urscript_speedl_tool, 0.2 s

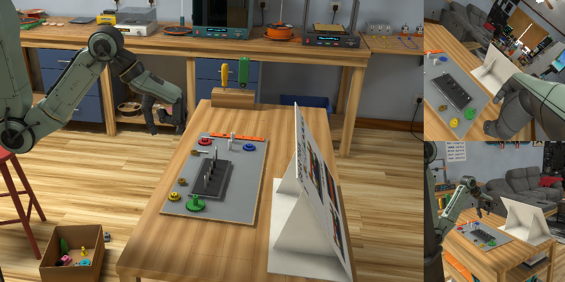R -112 475 966, 3 100 -1, 100 -3 0, 27, tips 19 24 149, 20 88 150, 8 52 90, -14 49 80. Base. Camera 740, 1 47 88, 100 -1 0

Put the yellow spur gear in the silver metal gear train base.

speedl(in_tool([0.132, -0.008, 0.032, 0.09, 0.01, -0.03]), a=5)
rq_move(195)
set_thumb([0.000, 0.000, 0.000])
set_index([0.000, 0.000, 0.000])
set_middle([0.000, 0.000, 0.000])
set_ring([0.000, 0.000, 0.000])
set_base([0.000, 0.000, 0.00])
